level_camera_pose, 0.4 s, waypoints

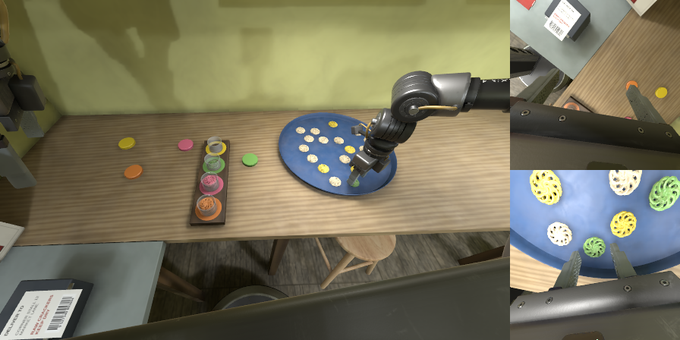R 333 508 373, 0 100 0, 83 0 55, 48. L -352 217 208, -26 95 -15, -50 0 87, 110. Base. Head -9 52. Camera 545, 0 78 62, 100 0 0
R583627343500600500583500555048 L412554302474595485450500587110 B500500500 E500500

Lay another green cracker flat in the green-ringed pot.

R583631343500600500583500555048 L412555302475596485450500587110
